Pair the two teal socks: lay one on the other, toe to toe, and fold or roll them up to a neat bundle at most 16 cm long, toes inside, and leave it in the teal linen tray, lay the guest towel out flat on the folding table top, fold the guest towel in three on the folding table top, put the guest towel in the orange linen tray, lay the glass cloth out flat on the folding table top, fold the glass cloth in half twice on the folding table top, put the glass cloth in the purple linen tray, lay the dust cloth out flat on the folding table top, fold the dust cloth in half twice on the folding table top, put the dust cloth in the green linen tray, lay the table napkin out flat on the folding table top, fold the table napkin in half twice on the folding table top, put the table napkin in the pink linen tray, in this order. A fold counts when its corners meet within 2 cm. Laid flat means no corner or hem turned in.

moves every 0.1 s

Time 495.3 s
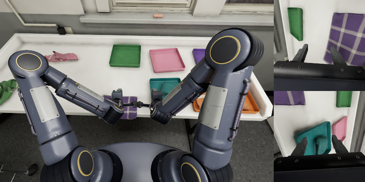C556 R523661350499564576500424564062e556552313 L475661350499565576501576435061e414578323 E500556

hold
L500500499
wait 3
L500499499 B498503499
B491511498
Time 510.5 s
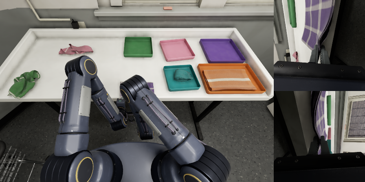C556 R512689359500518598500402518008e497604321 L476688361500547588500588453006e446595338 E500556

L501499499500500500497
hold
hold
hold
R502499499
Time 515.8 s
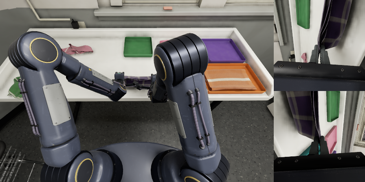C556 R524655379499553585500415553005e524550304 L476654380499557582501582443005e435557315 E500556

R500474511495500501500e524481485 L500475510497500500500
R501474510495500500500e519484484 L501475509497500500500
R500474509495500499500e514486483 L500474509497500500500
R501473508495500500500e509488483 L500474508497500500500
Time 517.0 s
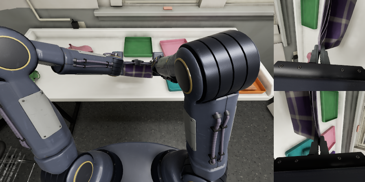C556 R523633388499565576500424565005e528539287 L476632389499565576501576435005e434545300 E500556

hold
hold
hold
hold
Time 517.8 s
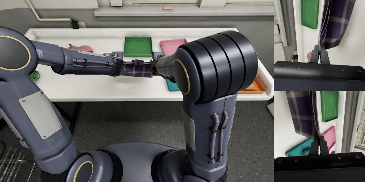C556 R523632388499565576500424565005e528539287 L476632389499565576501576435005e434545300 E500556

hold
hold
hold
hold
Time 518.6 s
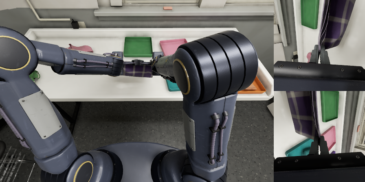C556 R523633388499565576500424565005e528540287 L476632389499565576501576435005e434545300 E500556

hold
hold
hold
hold
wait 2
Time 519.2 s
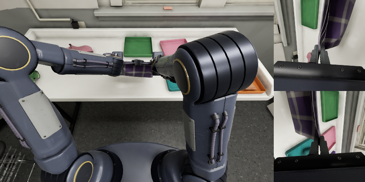C556 R523633388499565576500424565005e528540287 L476632389499565576501576435005e434545300 E500556

B501498500
B505492500
B509483500
B514475500
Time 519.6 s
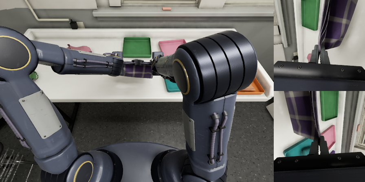C556 R524632388499565576500424565005e527540287 L476632389500565576501576435005e434545300 E500556

B518468500
B521462500
B525455500
B528449500
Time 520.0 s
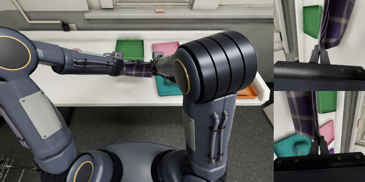C556 R524632388499565576500424565005e528540288 L476632389499565576501576435005e435545301 E500556

B531444500
B532441500
B535437500
B535437500
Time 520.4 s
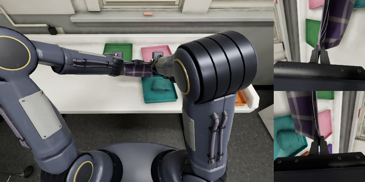C556 R523632388499565576500424565005e524540285 L476632389499565576501576435005e431545298 E500556

B537435500
B536435500
B535437500
B533441500
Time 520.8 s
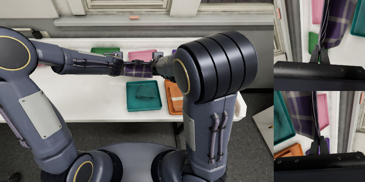C556 R523633388499565576500424565005e524539285 L476632388499565576501576435005e430545298 E500556

B532443500
B529448500
B526452500
B523459500
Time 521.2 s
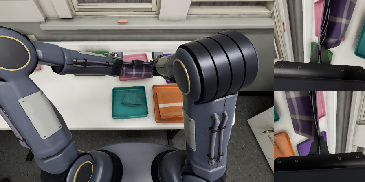C556 R523633388499565576500424565005e525539286 L475632388499565576501576435005e431544298 E500556

B519466500
B515473500
B511480500
B506489500
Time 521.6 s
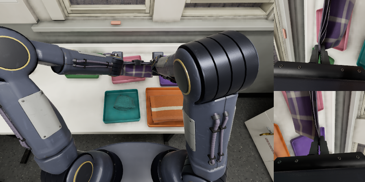C556 R523633388499565576500424565005e526539286 L475632388499565576501576435005e433544299 E500556

hold
hold
hold
hold
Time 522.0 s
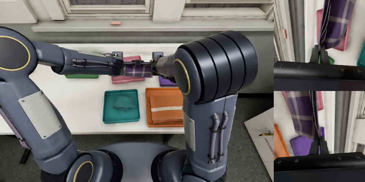C556 R523632388499565576500424565005e528539287 L476632389499565576501576435005e434544300 E500556

hold
hold
hold
hold
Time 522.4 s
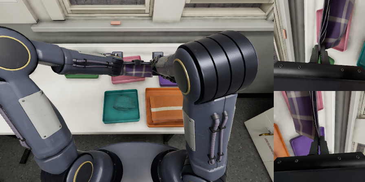C556 R523632388499565576500424565005e528540287 L476632389499565576501576435005e434545300 E500556

hold
hold
R501499499 L501499499
R507498501 L507498501
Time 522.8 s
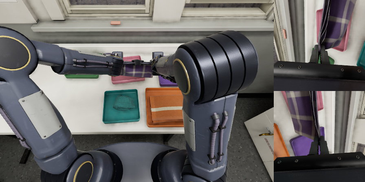C556 R524632388499565576500424565005e528539287 L476632389499565576501576435005e434545300 E500556

R514498504501500500500 L514498504501500500500
R522499507502500500500 L522499507502500500500
R527500508502500500500 L527500509
R529500509502500500500 L529500510502500500500
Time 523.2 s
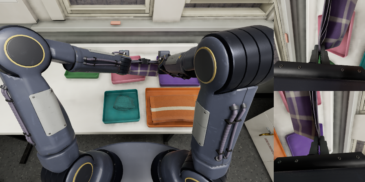C556 R533632391499563577500423563005e537539291 L485632392499563577501577437005e439546304 E500556

R530500510502500500500e542502513 L530500510502500500500
R530500510502500500500e543504512 L530500509503500500500
R530499510502500500500e541506510 L530499509
R529499510503500500500 L530499509502500500500
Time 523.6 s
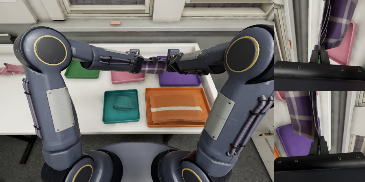C556 R544633396499562579500421562005e554540295 L496632396499561579501579439005e447550310 E500556

R528500509 L528499509502500500500
R529500509502500500500e535510506 L529500509502501500500
R529499510502500500500e537511505 L528500510502500500500
R530499511503500500500e536512504 L529501510503500500500
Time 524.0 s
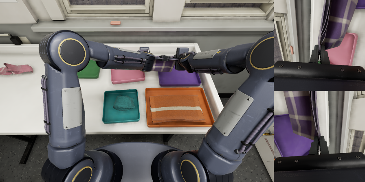C556 R555633400499559581500419559005e569544297 L508632401499559581501581441005e455555315 E500556

R529500510e533513503 L528501510
R528500509502500500500e531514502 L527500509502500500500
R528500509503500500500e531515501 L528499509502500500500
R528500509e529515501 L528500509503500500500
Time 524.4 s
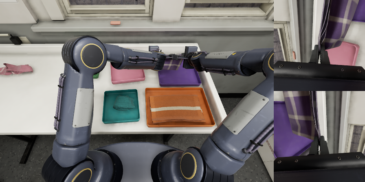C556 R569633405499556583500417556005e582549298 L521633406499556583501583444005e464560318 E500556

R529499510502500500500e528516500 L528501509
R528499510502500500500e527516500 L527500509502500500500
R527500509503500500500e525517500 L527499509503500500500
R528499510503500500500e524518500 L527499509503501500500
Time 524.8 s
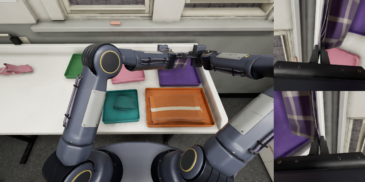C556 R581634410499553585500415553005e593555298 L533634410499553585501585447005e474567321 E500556

R528499511503500500500e522519501 L528500509
R528499511e520518501 L528500510502500500500
R526499509502500499500e517517501 L526500510503500500500
R522499507502500499500e513513501 L521499507
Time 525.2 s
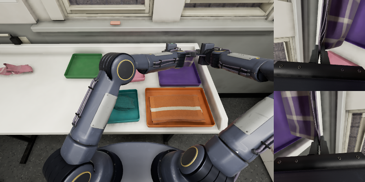C556 R593634414499551586500414551005e600562297 L545634415499551586500586449005e483576322 E500556

R514499505502500500500e508509502 L513499504
R506498502 L505498501501500499500
L501499500
hold
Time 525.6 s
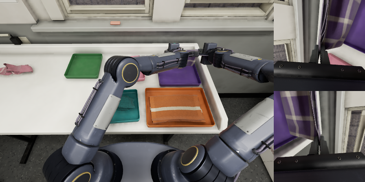C556 R595634416499550587500413550005e603564297 L548634416499550586501586450005e487579322 E500556

hold
hold
hold
R499498499 L498499499
R498498499 L497498499
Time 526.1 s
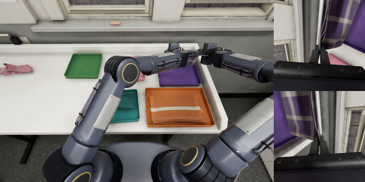C556 R595634416499550587500413550005e602564297 L548634416499550586501586450005e487579322 E500556

hold
hold
hold
hold
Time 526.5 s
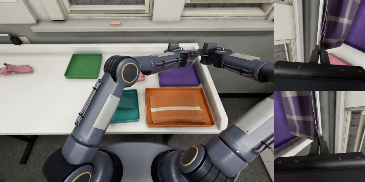C556 R595634416499550587500413550005e602564297 L547634416499550586501586450005e486579322 E500556

R500500509502500500500 L499500510502500500500
R500502521503500500500 L499502522503500500500
R500506533505500500500 L500507532504500500500
R499508536506500499500 L500509535506500500500
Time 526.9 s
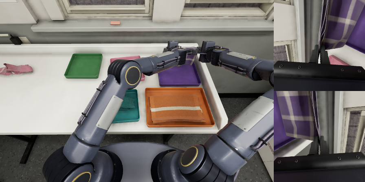C556 R595635424499547588500412547005e603570303 L547635424499548588501588452005e489586324 E500556

R500513532506501499500 L500513532507500501500
R499515525506501499500 L500516525507500501500
R500518514505500500500e519548508 L500518514506500500500
R500520505504500500500 L499520505
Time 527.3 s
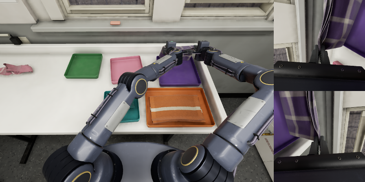C556 R595641434500541591499409541005e607586310 L548641434499541591500591459005e495603325 E500556

R501525497500500500500 L498525497500500500500
R499530493497500500500e507524502 L498531492496500500500
R498531489494500500500 L498532487493500500500
R498530485492500500500 L499529485492500500500
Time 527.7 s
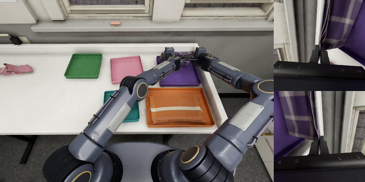C556 R596654433499544590500410544005e611596310 L548654433499544590500590456005e495608325 E500556

R498526481490500500500 L499527480490500500500
R499524478489500500500 L499526476489500500500
R499523474488500500500 L499523473488500499500e491493505
R500523472488500500500 L498521473488500500500
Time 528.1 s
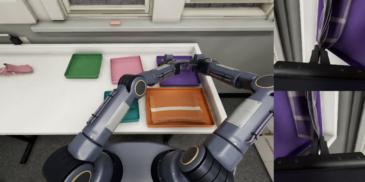C556 R595665424499557582500418557005e608589311 L548665424499557582500582443005e493605326 E500556

R499522472488500499500 L498521473488500500500
R498522473487500499500 L499521474488500500500
R499521474486500500500 L499520475487500500500
R499519475486500500500e442475527 L498520476486500500500
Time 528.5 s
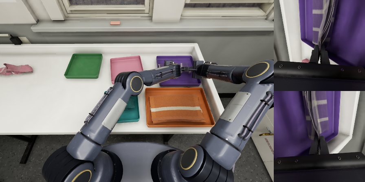C556 R595675414499571571499429571005e595578316 L548674414499570571500571430005e490604328 E500556

R500518474486500499500e443485525 L498520475485500499500
R500520472484500499500e449494523 L499520473484500499500
R500516477487501499500e460500519 L500516477487500500500
R500512481490501499500e473503513 L499512482490500500500
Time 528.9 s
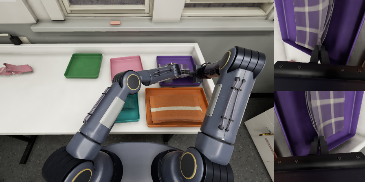C556 R596682404499583556499444583005e576573324 L548682404500583555501555417005e489605329 E500556

R500508488494500500500e485504508 L498507490
R500503494497500500500e494503505 L499502495498500500500
L499499498
hold
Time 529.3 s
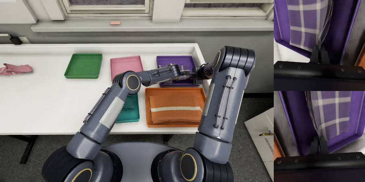C556 R596684402500586552500448586005e573574326 L548684402499586551500551414005e488606329 E500556

hold
hold
R499498502500500500515 L499497502500500500514
R499496504500500500518 L499496504500500500518
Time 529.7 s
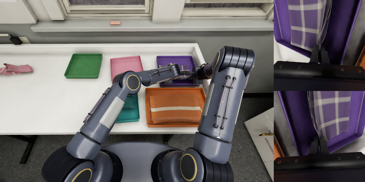C556 R596684402500586552500448586005e573574326 L548684402499586552500552414005e488606329 E500556

R499495502 L498495501
R500495496500500500519 L498495495500500500519
R499494489 L499494490
R499494485 L499495486
